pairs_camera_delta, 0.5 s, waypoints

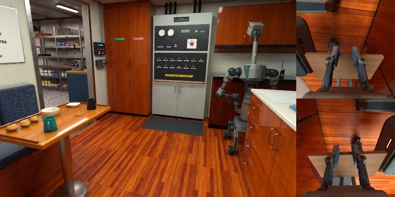R 1454 179 2657, -11 95 28, -24 25 -94, 30. L 1312 171 2690, 11 97 24, 24 -26 94, 30. Base. Camera 1270, 0 -97 -25

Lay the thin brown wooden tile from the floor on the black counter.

R: position x=-10 y=-48 z=-12 rotation rx=+0.4 ry=-0.5 rz=+1.7 grip=+1 | L: position x=+10 y=-46 z=-17 rotation rx=-0.6 ry=+0.8 rz=-1.7 | base forward=+0 left=+0 turn_left=+0.0
